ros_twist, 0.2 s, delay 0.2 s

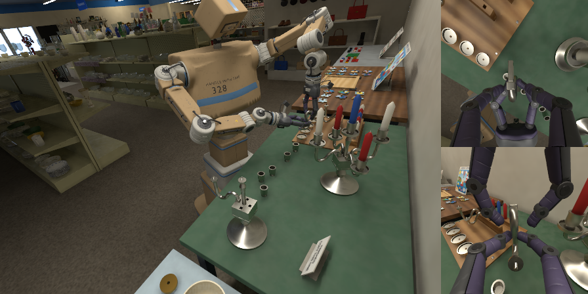R 390 214 169, 42 87 -26, 90 -44 0, 6, tips 0 -11 146, 0 11 146. L 394 221 204, 0 0 -100, 90 -44 0, 35, tips 0 26 146, 0 -26 147. Base. Camera 970 -549 637, -76 39 -53, 52 84 -12

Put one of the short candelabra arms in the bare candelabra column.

right_twist: {linear: {x: -0.008, y: -0.012, z: 0.006}, angular: {x: 0.00, y: 0.00, z: 0.00}}
right_gripper: {position: 0.000}
right_thumb: {thumb_x: 0.000, thumb_y: 0.000, thumb_z: 0.000}
right_index: {index_x: 0.000, index_y: 0.000, index_z: 0.000}
left_twist: {linear: {x: 0.004, y: 0.012, z: 0.037}, angular: {x: 0.00, y: 0.00, z: 0.00}}
left_gripper: {position: 0.035}
left_thumb: {thumb_x: 0.000, thumb_y: 0.000, thumb_z: 0.000}
left_index: {index_x: 0.000, index_y: 0.000, index_z: 0.000}
cmd_vel: {linear: {x: 0.000, y: 0.000}, angular: {z: 0.00}}
